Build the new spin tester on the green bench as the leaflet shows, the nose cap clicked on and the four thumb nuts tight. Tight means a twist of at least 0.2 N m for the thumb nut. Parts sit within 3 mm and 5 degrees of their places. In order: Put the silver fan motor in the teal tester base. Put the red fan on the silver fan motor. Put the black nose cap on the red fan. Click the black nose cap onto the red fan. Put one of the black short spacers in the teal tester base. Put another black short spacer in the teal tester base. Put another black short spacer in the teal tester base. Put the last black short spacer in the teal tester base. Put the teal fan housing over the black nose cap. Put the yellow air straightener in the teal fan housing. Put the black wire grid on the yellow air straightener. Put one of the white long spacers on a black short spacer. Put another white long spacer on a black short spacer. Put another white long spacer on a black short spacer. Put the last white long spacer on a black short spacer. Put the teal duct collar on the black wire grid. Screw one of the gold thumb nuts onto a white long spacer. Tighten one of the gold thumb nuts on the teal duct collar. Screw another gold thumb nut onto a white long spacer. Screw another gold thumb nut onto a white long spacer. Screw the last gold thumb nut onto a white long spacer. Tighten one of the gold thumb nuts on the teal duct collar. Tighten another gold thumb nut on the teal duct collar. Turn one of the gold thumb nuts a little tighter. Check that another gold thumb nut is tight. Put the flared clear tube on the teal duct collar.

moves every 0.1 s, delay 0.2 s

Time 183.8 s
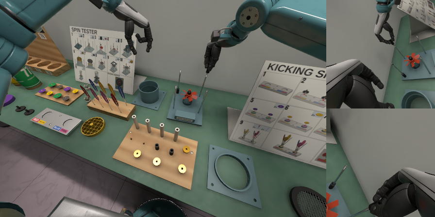C549 R548555359502600501489499599006t515535625i521556625m504557625e595520278 L478540360499600500410500457022t515479625i515427626m507456574e411519304 E512549

R500505500
R500505501
R500505500
R500505499
R500506500
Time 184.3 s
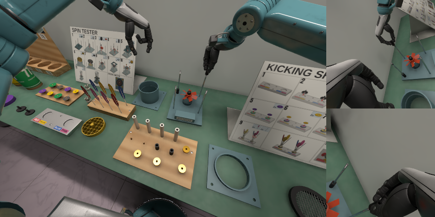C549 R548558360503600501489500599006t515535625i521556625m504557625e595521278 L478540361499600500410500457022t515479625i515427626m507456574e411520305 E512549

R500510501
R500515500
R500519500
R500522500
R500524500
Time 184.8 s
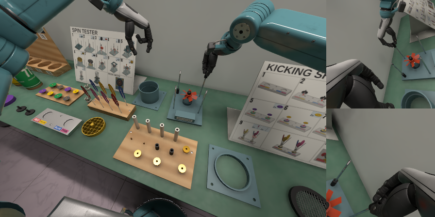C549 R548563360503600501489499599006t515535625i521556625m504557625e595523279 L478540361499600500410500457022t515479625i515427626m507456574e411520305 E512549

R500524500
R500521500
R500518499
R500512499e501502500
R500505500
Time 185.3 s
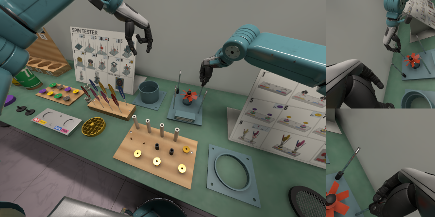C549 R548575360503600501489500599006t515535625i521556625m504557625e596529279 L478540361499600500410500457022t515479625i515427626m507456574e411520305 E512549

hold
R500500500
hold
Rt500506498i500498499
Rt500502500i500499500m500498500
Rt500499500i500501500m500501500
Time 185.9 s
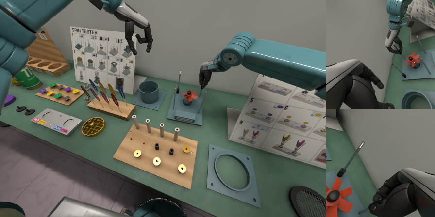C549 R548578359503600501489499599006t515535625i521556625m504557625e597530279 L478540361499600500410500457022t515479625i515427626m507456574e411520305 E512549

Rt500499500i500501500m500502500
Rt500498500i500502500
Rt500498500i500503500m500502500
Rt500495500i500506500m500506500
Rt500491499i500511500m500510499
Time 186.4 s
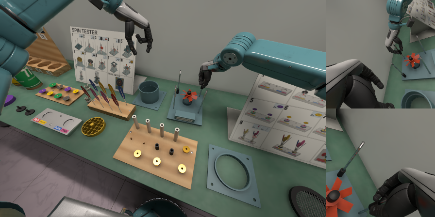C549 R548578359503600501489499599011t515533625i521558625m504559626e597530279 L478540361499600500410500457022t515479625i515427626m507456574e411520305 E512549

hold
Rm500505500
hold
hold
hold
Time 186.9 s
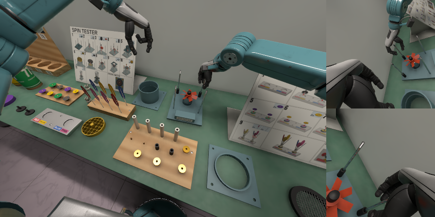C549 R548578359503600501489499599030t515524624i522569625m504569625e597530279 L478540361499600500410500457022t515479625i515427626m507456574e411520305 E512549

hold
R500492500
R500483500
R500473500
R500468500
R500463500
R499463499
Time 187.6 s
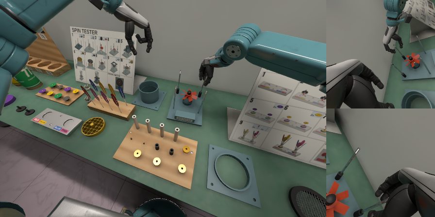C549 R548572359503600501489499599030t515524624i522569625m504569625e596527279 L478540361499600500410500457022t515479625i515427626m507456574e411520305 E512549

R495467495500498500500e497482498
R489475487500496500500
R480486475500494500500
R473495465499491501500
R469500459499489501500
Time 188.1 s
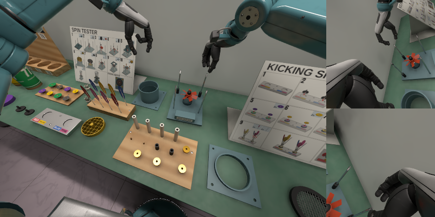C549 R546554357503600501486499599030t515524624i522569625m504569625e595518277 L478540360499600500410500457022t515479625i515427626m507456574e411519304 E512549

R468501458499489500500e507496494
R467502458499489500500
R467503458499489501500
R468505459499489501500
R469506460499489501500e497497501
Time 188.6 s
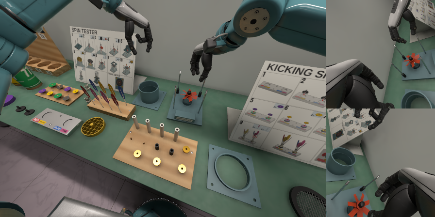C549 R530553336502600501468500595030t515524624i521569625m504569625e599516275 L478540360500600500410500457022t515479625i515427626m507456574e411520305 E512549

R469508460499490500500
R471510461499490500500
R472511463499490501500
R471512464499490501500
R471513463499490501500e485499508
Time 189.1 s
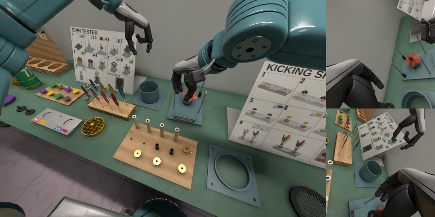C549 R514557315502600501451500587030t515524624i521569625m504569625e597516276 L478540361500600500410500457022t515479625i515427626m507456574e411520305 E512549

R471514463499490500500
R474515466500491500500
R478516470500492501500
R484518478499494501500
R490520486499496500500
